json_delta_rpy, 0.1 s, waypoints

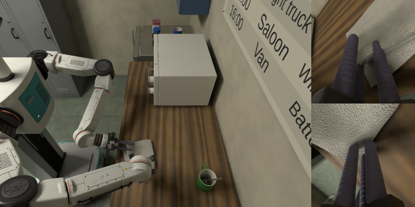R 632 -293 880, -16 32 -93, 98 -2 -18, 15. L 598 -161 908, 91 3 -40, -17 -87 -45, 28. Camera 725 -676 1842, 1 66 -75, 100 -1 0

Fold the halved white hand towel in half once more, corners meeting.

{"right": {"position": {"x": -0.7, "y": -0.1, "z": -2.8}, "rotation": {"roll": -0.2, "pitch": 0.1, "yaw": 0.1}}, "left": {"position": {"x": -2.4, "y": 0.1, "z": -6.5}, "rotation": {"roll": 0.5, "pitch": 0.5, "yaw": 0.1}, "grip": 0.12}}
